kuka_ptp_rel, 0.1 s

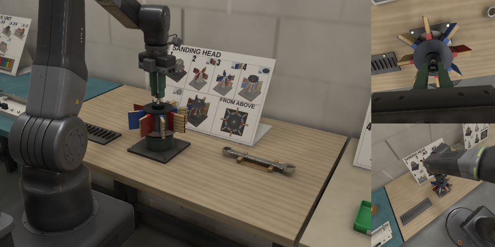R joints -12 28 92 0 60 -160, 509 25 195, 0 0 -100, -14 -99 0, 18. Torso joints 477. Base. Camera -416 -582 603, 79 44 -42, 49 -87 1

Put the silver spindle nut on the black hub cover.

PTP_REL {A1 -0.04, A2 0.16, A3 0.12, A4 0.00, A5 -0.28, A6 0.04}
GRIP(0.0)
